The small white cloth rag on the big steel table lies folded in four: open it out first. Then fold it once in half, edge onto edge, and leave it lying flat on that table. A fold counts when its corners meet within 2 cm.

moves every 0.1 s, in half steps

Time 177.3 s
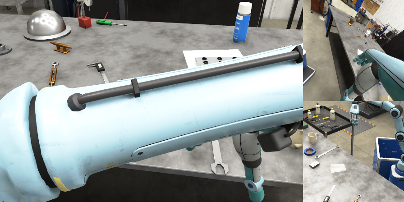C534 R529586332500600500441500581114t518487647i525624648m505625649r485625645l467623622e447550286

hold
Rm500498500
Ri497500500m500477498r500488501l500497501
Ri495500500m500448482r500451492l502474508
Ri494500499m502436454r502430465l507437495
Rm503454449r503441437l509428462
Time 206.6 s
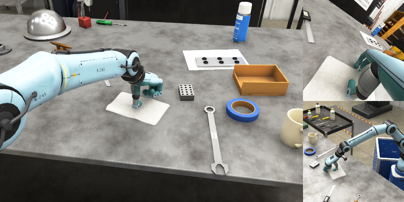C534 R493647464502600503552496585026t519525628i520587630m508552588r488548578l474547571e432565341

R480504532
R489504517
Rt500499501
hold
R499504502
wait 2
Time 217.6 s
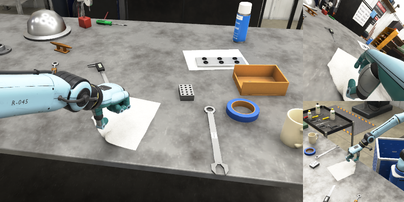C534 R469632422509598519545479587025t519526628i520586629m507552588r488548579l475547571e408542292

R495508513491528504500
R497512514490530506500
R495514518489538508500
R494520519485548510500
R493524521484556512500
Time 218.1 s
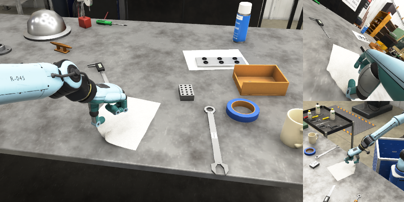C534 R468634425507599509564488576026t519526628i520586630m507552588r488548579l474547571e409544299

R494526519485558515500
R496526516489548512500
R496526512493536510500
R497518505494520506500
hold
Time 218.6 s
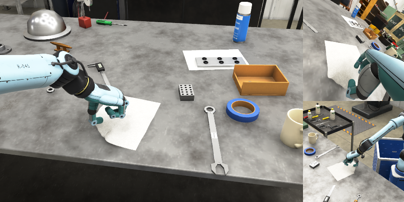C534 R466640428501600500586499551026t519526628i520586630m507552588r488548579l474547571e410547310

hold
hold
R500516504502500496500
R499532506504500493500t501501500i500499500
R499542506
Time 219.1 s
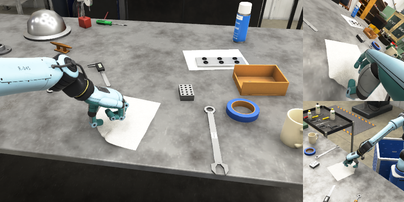C534 R466643428502600501586498551025t520526628i520585630m507552588r488548579l474547571e411548311

R499536502
R500526500
R501518498e502496508
hold
hold
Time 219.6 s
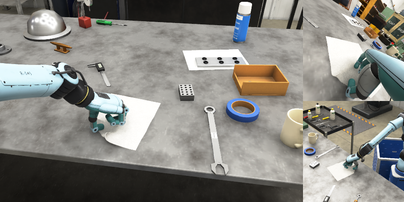C534 R466647429503600501586497551024t520527628i520585630m507552588r488548579l474547571e411548313

hold
Rt499499501
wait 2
R498504499t500503500i500496500
R495504497t500505500i500495500
R493502496i501495500
R493502496i501495500
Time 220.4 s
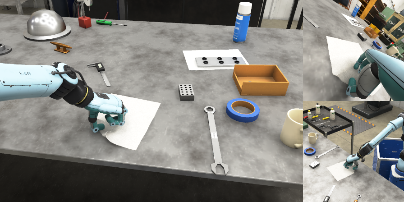C534 R466648428503600501586497551018t520531627i520581630m507552588r488548579l474547571e411548313

R493502496i501495500
R491502495t501501501i501495500
R491502495t501502501i500495500
R492502493t501502501i500495500
R493502496t500503501i500495500
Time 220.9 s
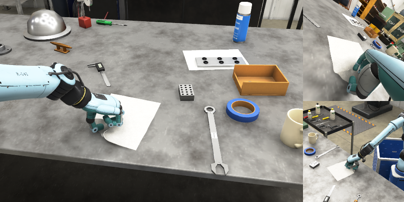C534 R464648427503600501586497551010t521535627i521574630m507552588r488548579l474547571e410547312

R493502496t500502501i500495500
R493502496t500502501i501495500
R491502495t500502501i501495500
Rt500503501i501494500
R496500498t500503501i500494500
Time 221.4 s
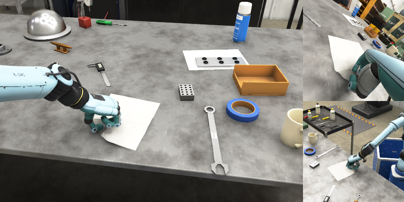C534 R463648427503600501586497551001t521541628i522566630m507552588r488548579l474547571e410547311

Rt500503500i500494499
R500498500t500504500i501494499
R500494500t500504500i501495498
R500486500t500504500
R500476500t500501500i500499499
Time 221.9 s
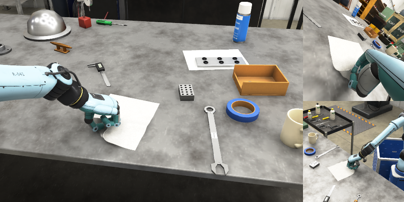C534 R463647426503600501586497551000t521544628i523561631m507552588r488548579l474547571e409547311

R500468500t501508496i502492495m500500498r500500498l501500498
R500474500t502515491i503485489m500500496r500500496l501500497
R500484500t503520488i504480485
Rm500500496r500500496l501500497
Rm500500496r500500497l501501497
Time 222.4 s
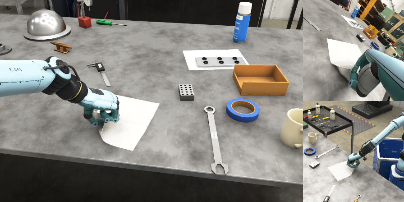C534 R463643426503600501586497551000t521545627i523561630m507552585r488548575l475547568e409546309

Rm500500496r500500497
Rm500500496r500500497l500500497
R495494497502502496500m500500496r500501497l500500497
R488482493506502494500r500501497
R474474486508504486500m500500497r499501497l500501497
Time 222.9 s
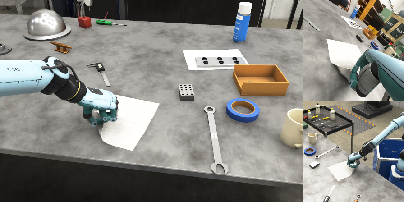C534 R462642426505600502586495550000t521545627i523561630m508552578r489548570l475547563e408546308

R460474478511506479500m500501497
R446486473515508472500r499501498
R443498471517508468500r500502499l500501499
R445512475516508470500r500502499
R458524482513506475500r500502499l500501499
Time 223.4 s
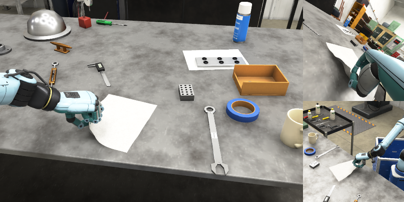C534 R453639421524596512586473544000t521545627i523561630m508553575r488550567l474549561e402544300

R473524487509506484500
R488518493
R495508497
hold
hold
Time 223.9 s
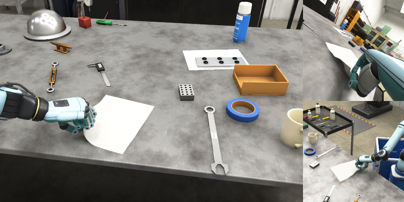C534 R450642420531594515585466541000t521545627i523561630m508553575r488551567l474550560e401545301

hold
Rt502516491i504485489m500500501l500500501
R500498500t500502497i500501496m500498504r500498505l500500503
Rt499485500i498520500m500500507r500497510l501497508
R500496500t499479502i497526500m500499508r500498507l501498505
R500496500t499479502i497523501l500499503
R500494500t499490500m500500507r500500502l500500502
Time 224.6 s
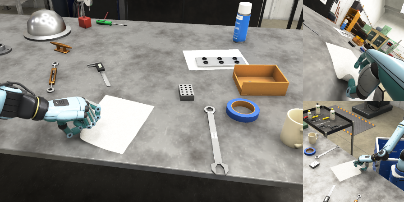C534 R450641420531594515585466541027t520525628i520587629m508552584r488548575l474547567e401545301

R500492500t499497500i499503500m500500505
R500488500r500500502
R500482500r500500502l501500502
R500474500i500499500
R500462500
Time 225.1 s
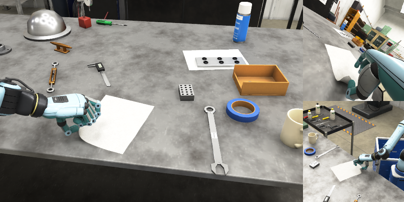C534 R450638420531594515585466541028t519524628i519588629m508552588r488548578l475547570e401544299

R502454496500498500500l500499501
R512460491499488502500
R525474484497476505500
R537488477493460508500
R541496474493448510500
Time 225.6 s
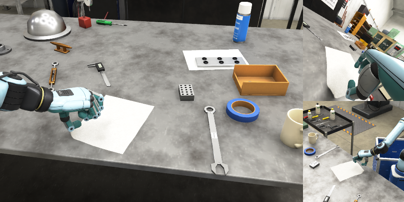C534 R454632417525595516578470554028t519524628i519587629m508552588r488548578l474546571e401543291

R538498475493446510500
R532500479493450508500
R527500483493454508500
R525502484494462506500
R523500487497468505500
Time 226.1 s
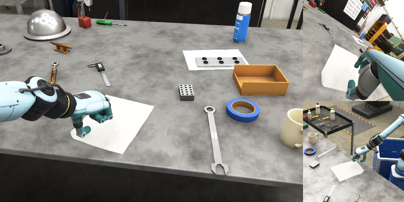C534 R459632413513597518557478579028t519524628i519587629m508552588r488548578l474546571e402541283

R517500489496474503500
R516502491496476503500
R516502491495476502500
R518502492496476503500
R518502492495474502500
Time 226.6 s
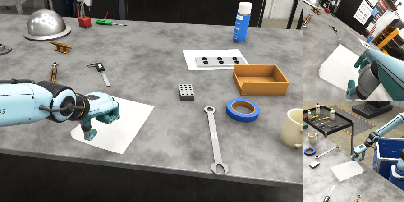C534 R463633411509598517542481589028t519524628i519587629m508552588r488548578l474546571e403540283

R518502492494470503500
R516504491494468503500
R519504490494464503500
R525506486492456502500
R533508481489444503500
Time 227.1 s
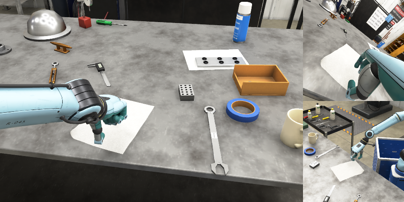C534 R467634409503599512518487598028t519524628i519587629m508552588r488548578l474546571e407541287

R538510480487436502500
R538512480486434501500
R538516480485432499500
R536520479486436497500
R534524480488450498500
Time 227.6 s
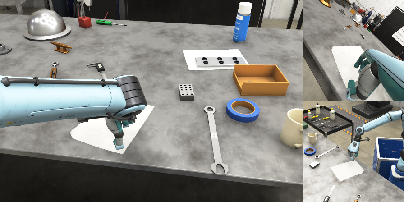C534 R475637404500600503470497595028t519524628i519587629m508552588r488548578l474546571e419543297

R528526481492468498500
R518520487
hold
hold
hold
hold
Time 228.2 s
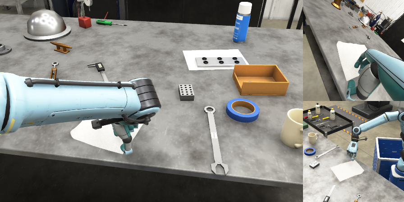C534 R478640402500600501461500592028t519524628i519587629m508552588r488548578l474546571e424545301

R502520496502500501500t500501499i500499500
R504538493505500503500t501504499i501496499m500500498r500500499l501501499
R504546493t500501500i500499500m499500500r500499500l501500500
R502538496t501504499i501497499m500500499r500500499l500500499
R501526498502500501500t500499501i499501501m500500501r500500501l500500501
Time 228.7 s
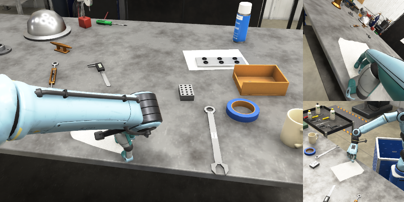C534 R478647401499600503461497592023t520527627i520585629m507552588r488548578l475546570e426546302

R501518498t500499500
Ri500501501
R500506500
Ri500501501
Rt500499501
Rt500498501
Ri499502501
R499506502t500502501i500497501
R498506504t500504501i500496501
R497506505i500496501
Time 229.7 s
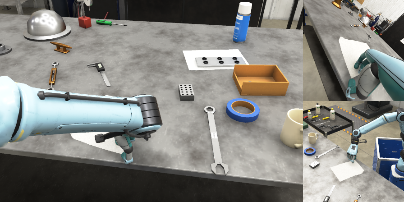C534 R478648401499600503461496592022t520528628i520583629m507552588r488548579l475547571e426546302

R496506507t501504500i501495500
R496508507i501495500
R495508509t501502500
R495508509t500502501i500496501
R495506509t500503501i500496501
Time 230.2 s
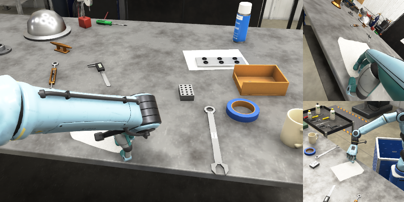C534 R478648403499600503461497592014t520532627i521576629m507552588r488548579l475547571e426547303

R495506509t500504501i500496501
R495508509t500504501i500496501
R495508509t500504500i500496501
R495508509t500504500i500496501
Ri500496501
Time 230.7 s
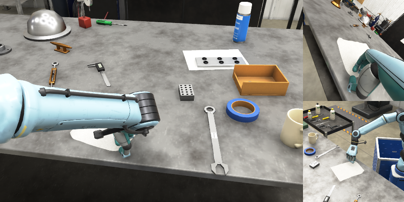C534 R477648405499600503461497592005t520537627i522568628m507552588r488548579l475547571e426547304

Rt500503501i500497502
R497506501t500503501i500497502
Rt500504500i500497501
R498506499t500505500i500496501
R500504500t500505500i500497501
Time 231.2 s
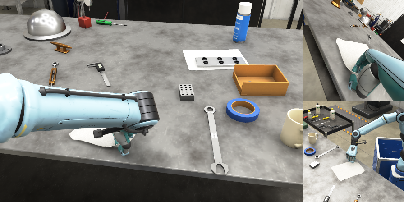C534 R477648405499600503461497592000t520541628i522563629m507552588r488548579l475547571e426547304

R500500500i500497501
R500494500t501505500i500501501
R500484500t501504498i501497499r500500499l500500499
R500472500t502512494i502489494m500500497r500500497l500500497
R500468500t503519488i504482488m500500496r500500496l501500497
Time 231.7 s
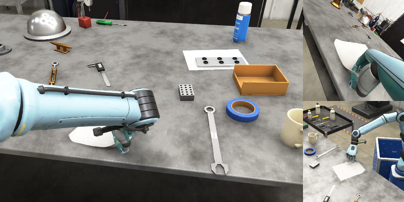C534 R477646405499600503461497592000t521544628i524561629m507552588r488548578l474547570e426547304

R500478500t503521487i503481487l501501497
Rm500500496r500500497l501501497
Rm500500496r500500497l501501497
Rm500500496r500500497l500500497
Rm500500496r500501497l500500497
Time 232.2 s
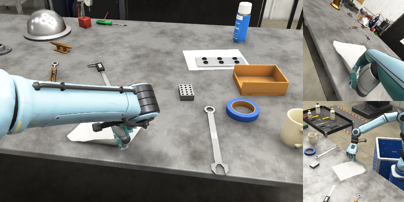C534 R477643405499600503461497592000t521545628i523560629m508552581r488548573l475548565e425546303

Rm500500496r500501497
R500496500500502500500r500501497l500501497
R502472505498514499500m500501497r500501497
R505446512496530498500
R511428526494546499500m500501498r499501498l500501499
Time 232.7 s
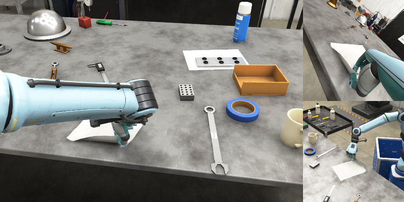C534 R477640406499600502468498595000t521545628i523560629m508553576r489549568l474549561e423545301

R517428541489558499500m500501499r499501498
R523434558485566499500r499502499
R528442570483572498500
R532456579479576500500
R534470584478580502500
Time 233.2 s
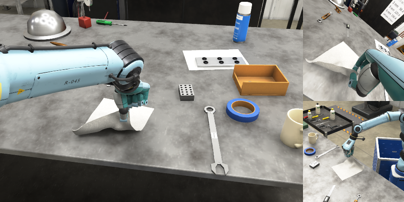C534 R482626417498600491515509599000t522546627i523561629m508554575r488551567l474549561e421545305

R537486588479582505500
R537500591480584507500
R538516589481584510500
R536530585482582513500
R531546573484576512500
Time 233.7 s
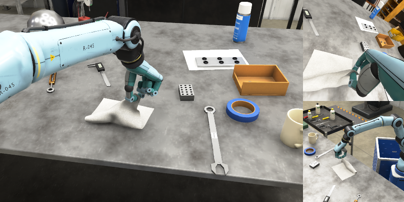C534 R489626435482597482566526570000t522546627i523561630m508554575r488551567l474549561e429555326

R526558562487570511500
R518566546493562510500
R512572532496552507500
R507556517498536504500
R502532508
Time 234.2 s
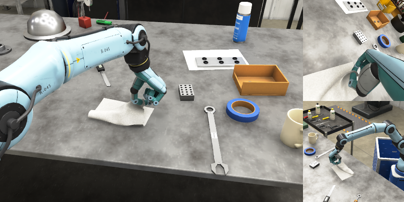C534 R492639445468594488587534534000t522546627i523561630m508554575r488551567l474549561e435566341

hold
hold
hold
R498476495501486498500
R496450486502470496500
R492432473504452493500
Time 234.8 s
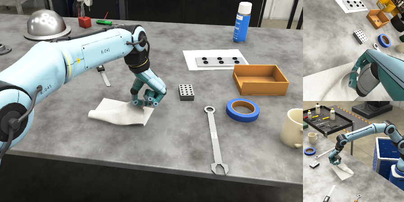C534 R492638444469594487586534538000t522546627i523561630m508554575r488551567l474549561e434565341

R485434460505442491500
R479444446508432489500
R474452434511426488500
R471464423516420488500
R469478415518416487500
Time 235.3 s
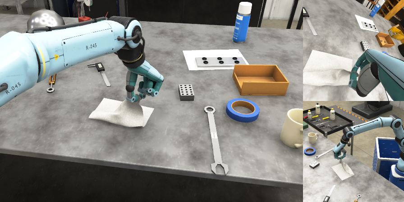C534 R488626433485597481559524577000t521546627i523561629m508554575r488551567l474549561e428554324

R468492412521414491500
R467506414520416493500
R471522419521418495500
R472534421522420498500
R476548430520424502500
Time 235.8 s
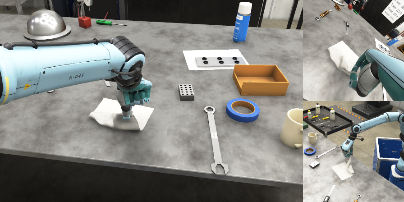C534 R483627417500599490510510599000t521546627i523561629m508554575r488551567l474549561e422546305

R480558441516430504500
R484568457512438504500
R488570471507448504500
R492554485503464504500
R497530494
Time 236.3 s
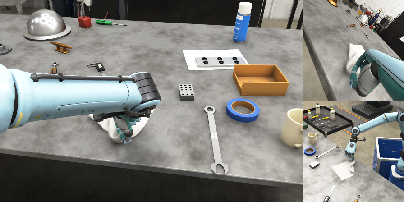C534 R479641407501600500462500592000t520546627i523561629m508554575r488551567l474549561e426547304

hold
hold
hold
R502496488
R503494477
